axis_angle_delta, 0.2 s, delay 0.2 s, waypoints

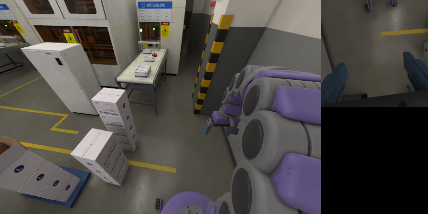R 377 -117 430, 0 0 -100, 0 100 0, 94. Base. Head 3 42. Camera 55 145 881, 74 4 -68, 5 -100 0

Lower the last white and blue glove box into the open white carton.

position: 0.0 -0.1 0.0; rotation: 0.31 0.61 -0.73 0.5
base: 12.7 -3.3 4.0
head: 0.1 0.0
